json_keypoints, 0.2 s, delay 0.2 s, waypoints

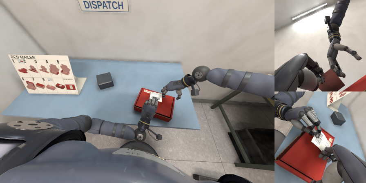R 475 -119 930, -7 -15 -99, 11 98 -15, 66, tips 15 7 124, 21 87 125, 4 88 125, -12 88 122, -28 90 109. L 422 -24 944, 96 -14 -23, -22 9 -97, 0, tips 13 -39 124, 20 -50 124, 4 -48 124, -10 -43 56, -22 -42 50. Base. Camera 120 18 1438, 56 14 -82, 24 -97 0
{"right": {"points": [484.4, -101.4, 1048.7, 471.0, -161.1, 937.0, 480.0, -76.9, 923.7], "thumb": [14.7, 6.5, 123.9], "index": [21.0, 86.8, 125.1], "middle": [4.2, 87.7, 125.0], "ring": [-12.4, 87.6, 121.9], "little": [-27.7, 89.6, 109.1]}, "left": {"points": [306.5, -7.9, 971.8, 420.0, -23.3, 934.6, 424.3, -25.2, 954.1], "thumb": [13.2, -39.1, 123.8], "index": [19.7, -49.8, 124.5], "middle": [4.2, -47.6, 124.3], "ring": [-9.7, -43.4, 55.6], "little": [-22.3, -41.8, 50.5]}, "base": [0.0, 0.0, 0.000]}

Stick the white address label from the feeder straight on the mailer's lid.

{"right": {"points": [486.2, -100.4, 1050.2, 472.4, -159.9, 938.3, 481.8, -75.6, 925.3], "thumb": [14.6, 7.2, 124.9], "index": [21.1, 86.8, 125.3], "middle": [4.2, 87.5, 125.0], "ring": [-12.5, 87.4, 121.9], "little": [-27.7, 89.7, 109.1]}, "left": {"points": [305.1, -6.5, 966.1, 419.1, -22.7, 930.7, 423.1, -24.7, 950.2], "thumb": [12.5, -61.1, 113.9], "index": [20.0, -38.1, 119.4], "middle": [5.1, -37.5, 118.2], "ring": [-9.8, -43.5, 55.5], "little": [-22.1, -41.8, 50.4]}}
